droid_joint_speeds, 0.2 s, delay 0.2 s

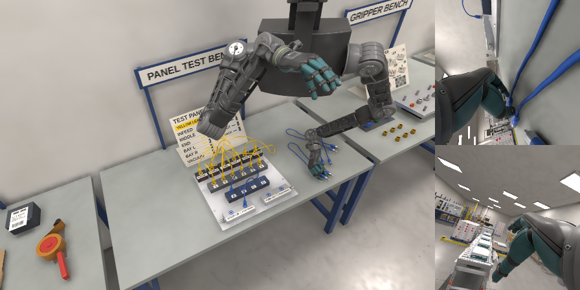R joints 59 12 -35 133 27 -82 47, 439 58 738, 47 60 -65, 63 28 72, 96, tips 15 -12 123, 21 106 124, 4 106 125, -13 107 122. L joints -24 32 -77 88 -80 -84 62, 85 200 11, 44 68 -59, -84 55 0, 14, tips 15 -26 124, 15 -68 125, 6 -44 74, -10 -40 66. Torso joints 566. Base. Camera 1067 -33 1109, -70 -24 -68, -25 97 -9

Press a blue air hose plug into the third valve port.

[0.00, 0.00, 0.00, 0.00, 0.00, 0.00, 0.00, 0.00, 0.000, 0.000, 0.000, 0.000, 0.000, 0.000, 0.000, 0.000, 0.000, 0.000, 0.000, 0.000, 0.00, 0.00, 0.00, 0.00, 0.00, 0.00, 0.00, 0.92, -0.001, -0.021, -0.001, 0.000, 0.025, 0.000, 0.000, 0.000, 0.000, 0.000, 0.000, 0.000, 0.000, 0.000, 0.000, 0.00]
